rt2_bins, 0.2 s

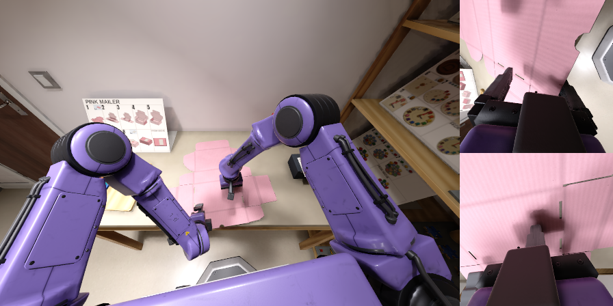R 454 -75 15, 0 0 -100, 0 -100 0, 0. L 349 70 23, 57 0 -82, -82 1 -57, 94. Base. Camera 125 -13 695, 63 -11 -77, -17 -99 0

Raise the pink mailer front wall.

0 128 128 128 128 128 128 255 129 128 132 128 128 128 0 128 128 128
